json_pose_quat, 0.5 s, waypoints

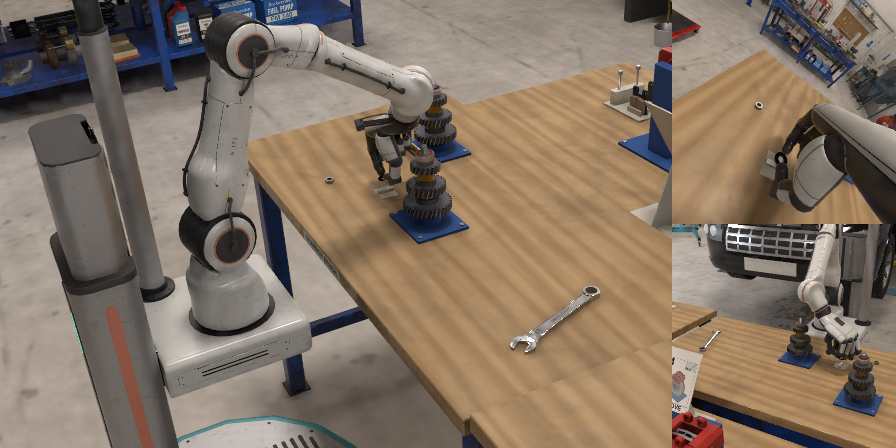R 513 212 35, 0 0 -100, 9 100 0, 9, tips 24 44 155, 25 85 157, 9 63 92, -14 60 82, -31 58 74. Base. Camera -258 -1470 998, 31 81 -50, 91 -40 -10
{"arm": {"position": [0.513, 0.212, 0.035], "rotation": [0.001, -0.043, -0.999, 0.000], "gripper": 0.009, "thumb": [0.024, 0.044, 0.155], "index": [0.025, 0.085, 0.157], "middle": [0.009, 0.063, 0.092], "ring": [-0.014, 0.060, 0.082], "little": [-0.031, 0.058, 0.074]}, "base": [0.000, 0.000, 0.000]}

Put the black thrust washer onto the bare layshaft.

{"arm": {"position": [0.524, 0.096, 0.173], "rotation": [0.000, -0.321, -0.947, 0.001], "gripper": 0.000, "thumb": [0.025, 0.049, 0.153], "index": [0.026, 0.081, 0.155], "middle": [0.009, 0.064, 0.092], "ring": [-0.015, 0.060, 0.082], "little": [-0.030, 0.058, 0.074]}}
